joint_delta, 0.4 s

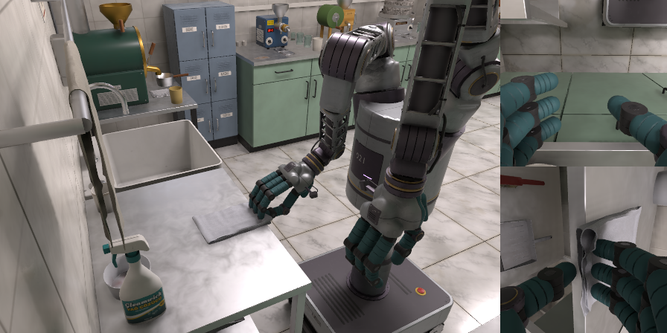R joints -41 91 -24 137 24 -81 27, 552 -74 868, 81 0 -58, 58 0 81, 20, tips 0 -25 232, 37 23 235, 0 23 235, -37 23 235. L joints -12 33 -45 130 17 16 -42, 449 404 1006, 0 0 -100, -100 0 0, 69, tips 0 50 232, 37 -48 235, 0 -48 235, -37 -48 235. Torso joints 256. Camera 1034 856 1695, -36 -78 -52, -91 42 0

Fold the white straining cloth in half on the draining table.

R504397470512414661469513t500492500i500508500m500508500r500508500 L500500500500500500500501t500500500i500500500m500500500r500500500
